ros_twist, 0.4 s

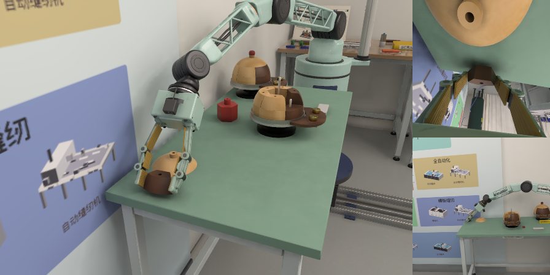R 1201 -621 40, 71 -17 -69, 23 97 0, 82. Base. Camera 1923 -396 512, -90 -12 -43, -12 99 -2

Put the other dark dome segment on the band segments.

twist: {linear: {x: -0.151, y: 0.118, z: 0.049}, angular: {x: 0.00, y: 0.04, z: 0.30}}
gripper: {position: 0.073}
cmd_vel: {linear: {x: 0.000, y: 0.000}, angular: {z: 0.000}}
